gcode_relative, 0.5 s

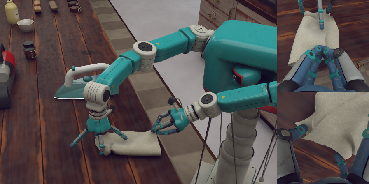R 650 -403 15, 8 2 -100, 72 69 8, 81, tips 0 -46 123, 96 0 108, 0 48 123, -96 0 108. L 523 -242 58, 45 -75 -49, -43 -66 62, 0, tips 0 5 124, 7 0 127, 0 -6 126, -6 0 125. Camera 1320 116 819, -73 -39 -57, -48 88 0

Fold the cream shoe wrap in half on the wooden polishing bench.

T1 G91 G1 X0.0 Y0.0 Z0.0 A0.0 B0.0 C0.0 S79.6
T1 M100 (thumb) 0.0 -0.8 1.0
T2 G91 G1 X-18.9 Y-18.9 Z-14.2 A0.0 B0.0 C1.2 S0.0
